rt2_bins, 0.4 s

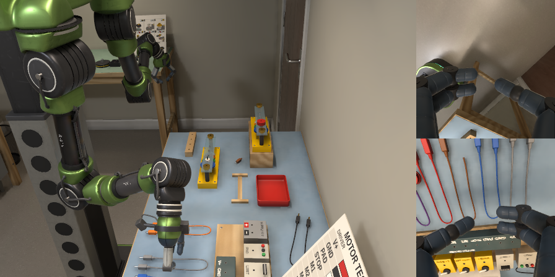R 327 -381 115, -1 0 -100, 3 100 0, 27, tips 0 -23 130, 12 22 131, -12 22 131. L 100 759 142, 0 0 -100, 85 53 0, 22, tips 0 20 130, 12 -19 130, -12 -19 131. Base. Camera 499 -1005 851, -9 85 -51, 100 7 -5

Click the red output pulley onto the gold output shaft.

0 106 67 121 129 126 80 199 128 128 128 128 128 128 128 128 128 128 128 128 128 128 128 210 128 128 128 128 128 128 128 128 128 128 128 128
